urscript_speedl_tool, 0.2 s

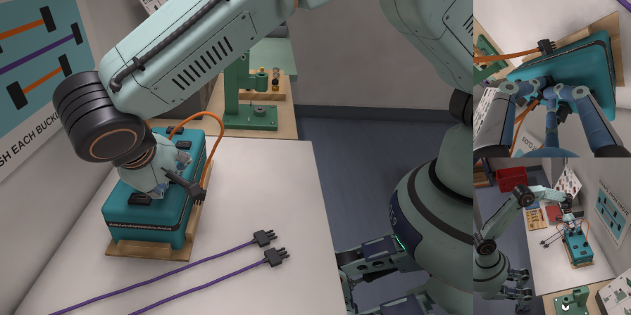R -135 362 411, 5 83 55, -88 29 -36, 17, tips 0 -20 146, -6 -3 133, -20 10 146. Base. Camera 499, 0 61 80, 100 0 0

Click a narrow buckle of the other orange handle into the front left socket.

speedl(in_tool([-0.024, -0.015, -0.045, 0.00, -0.02, -0.01]), a=5)
rq_move(255)
set_thumb([0.000, 0.008, -0.003])
set_index([0.000, 0.000, 0.000])
set_middle([0.011, -0.007, -0.011])
set_base([0.000, 0.000, 0.00])
